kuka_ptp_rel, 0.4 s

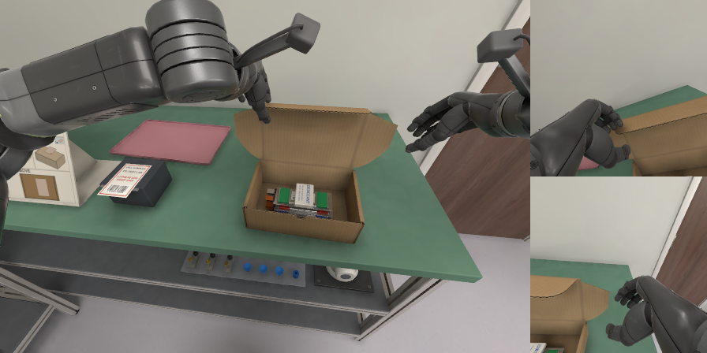R joints 107 61 -75 116 65 -71 86, 558 -210 209, 27 43 -86, 93 -34 13, 42, tips 15 18 125, 21 76 125, 4 76 125, -12 77 122, -28 78 109. L joints 116 37 -78 116 53 -88 93, 550 79 259, 40 -22 -89, -91 -21 -36, 34, tips 15 -23 124, 21 -71 125, 4 -73 126, -12 -72 122, -27 -74 109. Torso joints 181. Base. Head 9 34. Camera 165 13 447, 71 13 -69, 15 -99 -3

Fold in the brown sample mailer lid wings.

R: PTP_REL {A1 -0.58, A2 -1.08, A3 -0.21, A4 -1.75, A5 -3.62, A6 0.68, A7 16.04}
R: GRIP(27.7)
R: SET_thumb({thumb_x 1.0, thumb_y 14.1, thumb_z -2.8})
R: SET_index({index_x 0.0, index_y -8.0, index_z -1.0})
R: SET_middle({middle_x 0.1, middle_y -5.2, middle_z -0.6})
R: SET_ring({ring_x 0.0, ring_y -1.9, ring_z 0.0})
R: SET_little({little_x 0.0, little_y -1.9, little_z 0.0})
L: PTP_REL {A1 -9.55, A2 13.86, A3 4.93, A4 -2.62, A5 4.02, A6 12.41, A7 10.10}
L: GRIP(35.2)
L: SET_middle({middle_x 0.0, middle_y 1.1, middle_z 0.1})
SET_base({forward 0.1, left 0.3, turn_left -0.01})
